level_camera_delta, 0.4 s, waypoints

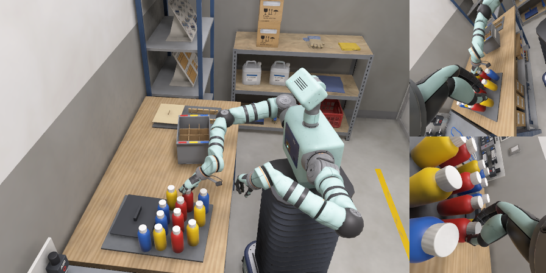R -96 1173 1152, -29 90 31, -83 -7 -56, 25, tips 13 16 105, 18 54 105, 4 52 105. L 138 966 940, -5 100 4, 60 6 -80, 12, tips 12 -27 105, 17 -52 105, 4 -51 106. Base. Camera 1307, -1 60 80, 100 1 0

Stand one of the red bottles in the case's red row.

R499368510500498500485t501517496i499490497m500492497 L500500500500500500499t500500500i500500500m500500500 B500500500
